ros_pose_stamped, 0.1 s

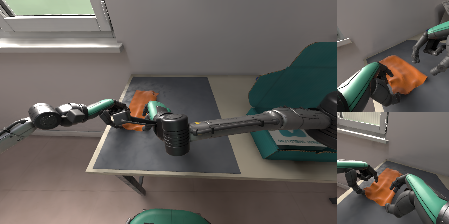R 446 106 57, 17 47 -86, 98 1 20, 39, tips 15 20 124, 23 74 125, 6 74 125, -10 40 66, -22 39 60. L 478 207 24, 9 -45 -89, -94 26 -23, 32, tips 15 -16 124, 15 -82 126, 6 -43 74, -10 -40 66, -21 -39 60. Base. Head 3 34. Camera 191 5 393, 67 5 -74, 6 -100 -1
right_pose: {position: {x: 0.4460, y: 0.1061, z: 0.0571}, orientation: {x: -0.660, y: -0.705, z: -0.240, w: 0.102}}
right_gripper: {position: 0.0387}
right_thumb: {thumb_x: 0.0151, thumb_y: 0.0201, thumb_z: 0.1245}
right_index: {index_x: 0.0233, index_y: 0.0738, index_z: 0.1250}
right_middle: {middle_x: 0.0061, middle_y: 0.0739, middle_z: 0.1250}
right_ring: {ring_x: -0.0100, ring_y: 0.0404, ring_z: 0.0660}
right_little: {little_x: -0.0216, little_y: 0.0395, little_z: 0.0595}
left_pose: {position: {x: 0.4779, y: 0.2067, z: 0.0238}, orientation: {x: 0.568, y: -0.788, z: 0.215, w: 0.097}}
left_gripper: {position: 0.0318}
left_thumb: {thumb_x: 0.0149, thumb_y: -0.0156, thumb_z: 0.1245}
left_index: {index_x: 0.0152, index_y: -0.0815, index_z: 0.1257}
left_middle: {middle_x: 0.0057, middle_y: -0.0432, middle_z: 0.0742}
left_ring: {ring_x: -0.0099, ring_y: -0.0400, ring_z: 0.0659}
left_little: {little_x: -0.0212, little_y: -0.0389, little_z: 0.0596}
base: {forward: 0.0000, left: 0.0000, turn_left: 0.000}
head: {pan: 0.058, tilt: 0.594}

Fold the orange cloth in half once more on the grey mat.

right_pose: {position: {x: 0.4459, y: 0.1061, z: 0.0571}, orientation: {x: -0.660, y: -0.705, z: -0.240, w: 0.102}}
right_thumb: {thumb_x: 0.0152, thumb_y: 0.0200, thumb_z: 0.1245}
right_index: {index_x: 0.0233, index_y: 0.0732, index_z: 0.1251}
right_middle: {middle_x: 0.0061, middle_y: 0.0731, middle_z: 0.1251}
right_ring: {ring_x: -0.0100, ring_y: 0.0402, ring_z: 0.0658}
right_little: {little_x: -0.0215, little_y: 0.0395, little_z: 0.0596}
left_pose: {position: {x: 0.4702, y: 0.2040, z: 0.0221}, orientation: {x: 0.532, y: -0.819, z: 0.198, w: 0.078}}
left_gripper: {position: 0.0278}
left_thumb: {thumb_x: 0.0149, thumb_y: -0.0146, thumb_z: 0.1245}
left_index: {index_x: 0.0152, index_y: -0.0805, index_z: 0.1257}
left_middle: {middle_x: 0.0057, middle_y: -0.0432, middle_z: 0.0743}
left_ring: {ring_x: -0.0100, ring_y: -0.0400, ring_z: 0.0653}
left_little: {little_x: -0.0211, little_y: -0.0389, little_z: 0.0597}
head: {pan: 0.060, tilt: 0.593}
